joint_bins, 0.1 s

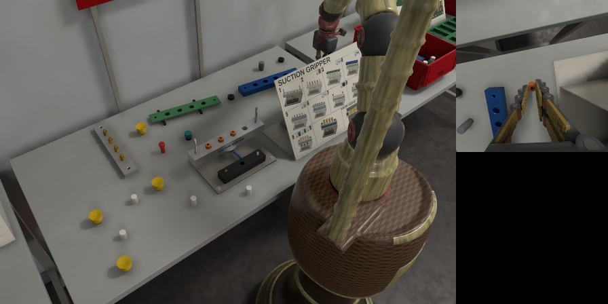R joints 45 35 26 74 -1 45 -118, 503 -480 79, 0 -1 -100, -96 28 0, 17. Torso joints 284. Base. Camera -210 732 1018, 50 -47 -72, -69 -72 -1

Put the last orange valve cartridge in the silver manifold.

123 124 129 132 127 128 155 21 128 128 128 128
